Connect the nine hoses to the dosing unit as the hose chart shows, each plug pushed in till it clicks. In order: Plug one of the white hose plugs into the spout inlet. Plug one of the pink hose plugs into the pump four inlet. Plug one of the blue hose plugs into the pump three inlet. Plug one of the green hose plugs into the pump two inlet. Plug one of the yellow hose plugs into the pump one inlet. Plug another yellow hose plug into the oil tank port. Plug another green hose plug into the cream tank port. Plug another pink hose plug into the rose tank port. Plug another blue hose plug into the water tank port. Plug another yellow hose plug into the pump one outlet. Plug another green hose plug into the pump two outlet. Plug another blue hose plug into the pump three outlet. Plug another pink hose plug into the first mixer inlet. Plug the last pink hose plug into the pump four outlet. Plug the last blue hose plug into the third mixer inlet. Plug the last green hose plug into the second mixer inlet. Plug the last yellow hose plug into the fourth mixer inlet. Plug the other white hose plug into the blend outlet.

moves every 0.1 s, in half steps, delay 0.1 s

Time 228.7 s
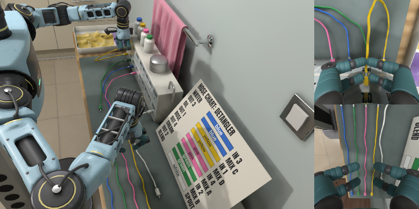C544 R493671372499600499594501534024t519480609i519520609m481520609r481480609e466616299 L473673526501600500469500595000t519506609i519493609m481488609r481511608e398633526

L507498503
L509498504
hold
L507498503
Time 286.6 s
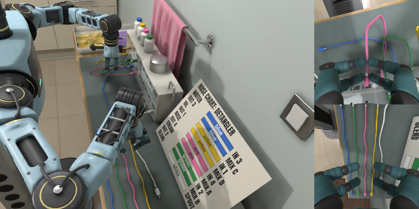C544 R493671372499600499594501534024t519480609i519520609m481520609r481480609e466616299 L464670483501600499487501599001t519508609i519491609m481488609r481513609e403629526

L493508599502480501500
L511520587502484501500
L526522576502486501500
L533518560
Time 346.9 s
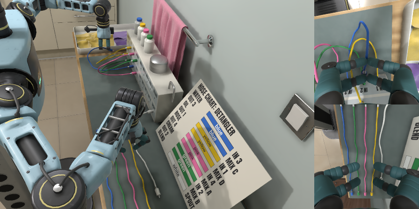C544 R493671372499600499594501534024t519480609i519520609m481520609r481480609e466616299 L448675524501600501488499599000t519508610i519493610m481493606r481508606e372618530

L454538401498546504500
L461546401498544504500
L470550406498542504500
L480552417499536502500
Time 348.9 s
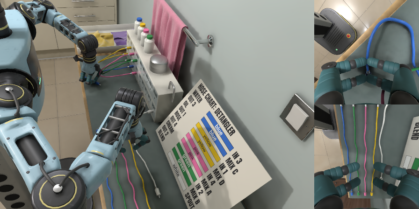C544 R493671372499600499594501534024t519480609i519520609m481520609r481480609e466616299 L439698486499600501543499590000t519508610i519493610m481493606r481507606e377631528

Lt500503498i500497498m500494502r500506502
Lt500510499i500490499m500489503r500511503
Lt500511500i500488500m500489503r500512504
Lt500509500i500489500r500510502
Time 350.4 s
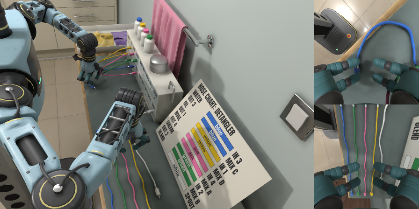C544 R493671372499600499594501534024t519480609i519520609m481520609r481480609e466616299 L438696485499600501543500590023t519520609i519480609m481480609r481520609e377630529

hold
hold
hold
hold
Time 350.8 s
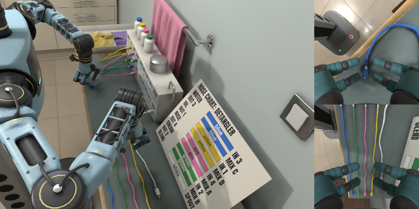C544 R493671372499600499594501534024t519480609i519520609m481520609r481480609e466616299 L435696482499600500545501589023t519520609i519480609m481480609r481520609e376630529

L496502498500504500500
L496506498502510501500
L495510497502514501500
L496512498502516501500
L496512498500514500500
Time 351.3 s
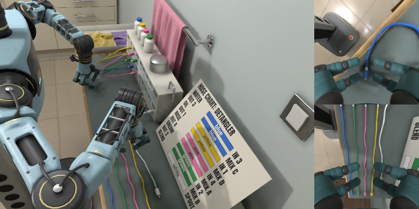C544 R493671372499600499594501534024t519480609i519520609m481520609r481480609e466616299 L435697481498600500549500587023t519520609i519480609m481480609r481520609e377631528

L496512498
L498512499
L498512499
L499512497
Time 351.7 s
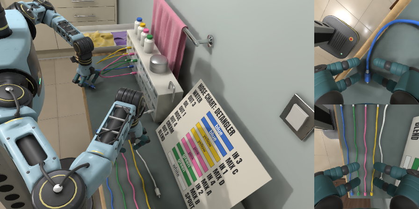C544 R493671372499600499594501534024t519480609i519520609m481520609r481480609e466616299 L434699481498600501554500584023t519520609i519480609m481480609r481520609e377632528

L499510497
L499508497
L498506499
L498506499
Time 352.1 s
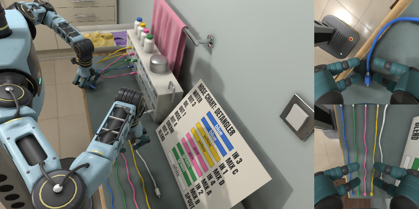C544 R493671372499600499594501534024t519480609i519520609m481520609r481480609e466616299 L434701481498600501554500584023t519520609i519480609m481480609r481520609e377633528

L497506501
hold
L497504501
hold
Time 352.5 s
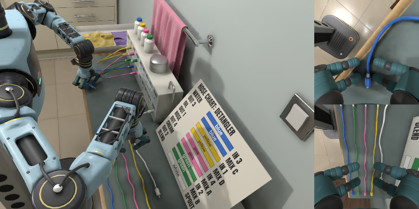C544 R493671372499600499594501534024t519480609i519520609m481520609r481480609e466616299 L434702481498600500554501584023t519520609i519480609m481480609r481520609e377633528

L497504501
L498500499
hold
Lr500500501
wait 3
L497500501t500495500i500505500m500505500r500495500
hold
Lt500495500i500505500
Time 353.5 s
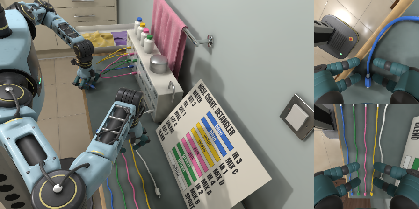C544 R493671372499600499594501534024t519480609i519520609m481520609r481480609e466616299 L434702481499600500554500584022t519519609i519481609m481481609r481519609e377633528

Lt500495500i500505500m500505500r500495500
Lt500495500i500505500m500505500r500495500
Lt500495500i500505500
Lt500495500i500505500m500499500r500501500
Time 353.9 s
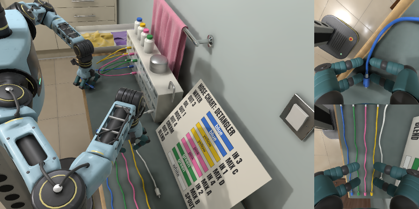C544 R493671372499600499594501534024t519480609i519520609m481520609r481480609e466616299 L434702481498600500554500584009t519512609i519487609m481487609r481514609e377633528

L500500500t500495500i500505500
Lt500495500i500505500
Lt500495500i500505500
L498502499t500498498i500503498m500502499r500498499
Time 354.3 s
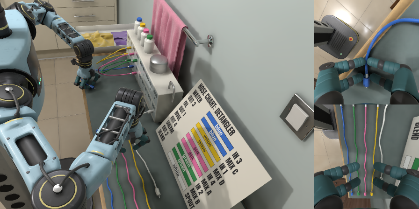C544 R493671372499600499594501534024t519480609i519520609m481520609r481480609e466616299 L434702481498600500554500584001t519508610i519491610m481486609r481514609e377633528

Lt500496496i500506495m500506497r500494497
L498502499i500506495
Lr500495498
hold
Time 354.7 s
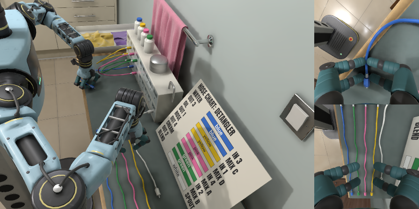C544 R493671372499600499594501534024t519480609i519520609m481520609r481480609e466616299 L434702481498600501554500584000t519507610i519491610m481488608r481513608e377633528

hold
L498502499
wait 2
Li500505497r500496498
Lt500497498m500503499r500497499
hold
Li500504498m500502499
hold
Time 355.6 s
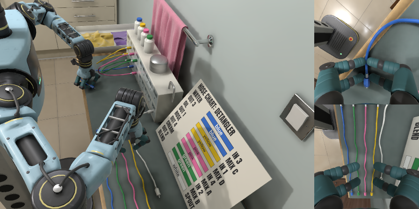C544 R493671372499600499594501534024t519480609i519520609m481520609r481480609e466616299 L434702481498600500554500584000t519508610i519491610m481488608r481513609e377633528

Lr500498499
Lm500502499
hold
L498494499
L496486500
L496476500
L495470502
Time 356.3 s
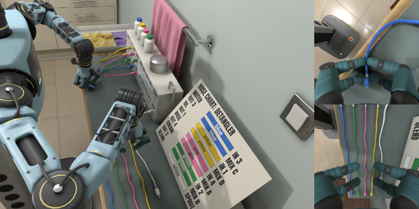C544 R493671372499600499594501534024t519480609i519520609m481520609r481480609e466616299 L434701481498600501554500584001t519508610i519491610m481487609r481513609e377633528

L497464505500498500500
L502460514500494500500
L509456528501486498500
L515450543499478497500
